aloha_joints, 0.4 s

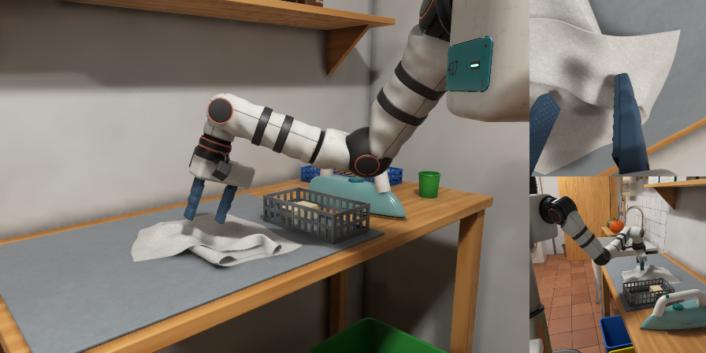R joints 19 25 93 30 -92 50, 500 -328 78, 34 8 -94, 68 66 31, 62. Torso joints 868. Camera 293 469 317, 8 -98 -20, -100 -8 -1
[0.336, 0.442, 1.617, 0.523, -1.600, 0.865, 0.65, 0.868]

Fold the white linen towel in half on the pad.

[0.458, 0.377, 1.429, 0.476, -1.516, 1.532, 0.65, 0.868]
